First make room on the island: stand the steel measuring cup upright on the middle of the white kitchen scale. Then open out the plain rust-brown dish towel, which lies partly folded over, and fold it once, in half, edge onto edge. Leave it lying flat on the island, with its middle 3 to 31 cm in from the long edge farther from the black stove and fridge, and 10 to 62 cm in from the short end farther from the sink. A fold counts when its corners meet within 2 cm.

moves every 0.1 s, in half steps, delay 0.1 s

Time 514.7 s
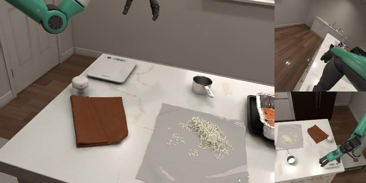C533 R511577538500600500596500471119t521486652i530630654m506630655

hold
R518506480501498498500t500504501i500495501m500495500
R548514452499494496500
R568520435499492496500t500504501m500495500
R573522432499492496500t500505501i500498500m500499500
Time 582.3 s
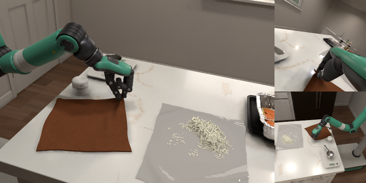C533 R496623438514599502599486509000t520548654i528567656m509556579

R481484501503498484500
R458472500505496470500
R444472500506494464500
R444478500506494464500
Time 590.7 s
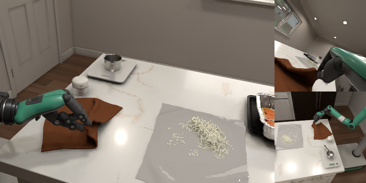C533 R468614384572568513567426513000t521548653i524569656m509554580

R445512490503500482500m500501499
R448514491
R451514490
R453516490502500501500
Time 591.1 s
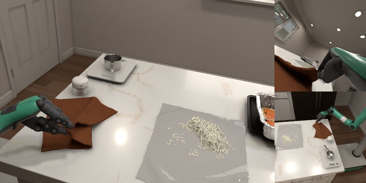C533 R456617381578561513560421512000t521548653i524569656m509555579

R455516491
R470510495
hold
hold
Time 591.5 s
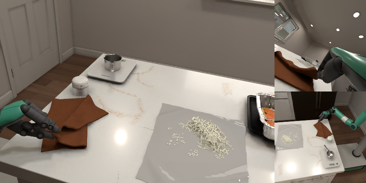C533 R450619380578561514560421511000t521548653i524569656m509555579

hold
hold
R501514498
R501528498
R501534498
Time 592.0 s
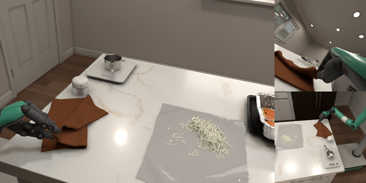C533 R450621380578562514561421511000t521548653i524569656m509555579

R499530498
R499518498
R500506500
hold
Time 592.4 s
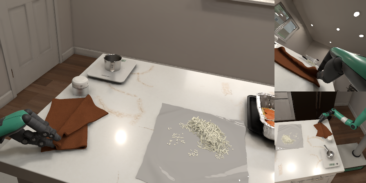C533 R450626380578561514560421511000t521548653i524569656m509555579

hold
R500496500t501514496i503481494
R498494499t501504498i502492497m500500503
R496494499t500485500i498516501m500498508
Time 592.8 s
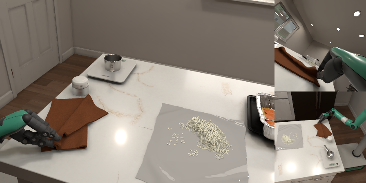C533 R450626380578562514561421511000t521547653i525569656m509555581

R494494500t500472500i497527499m500499509
R482490499t500471500m500500508
R470484495499500502500t500483500i498516498m500501505
R475476494497500510500t500491500
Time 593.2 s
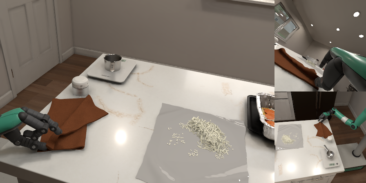C533 R446624379577562514561422511034t522521653i521595655m509554590

R487468496496500520500t500495500m500500503
R502464501496500528500t500499500i500501500
R516464503495498532500
R523464507494498536500t500501500
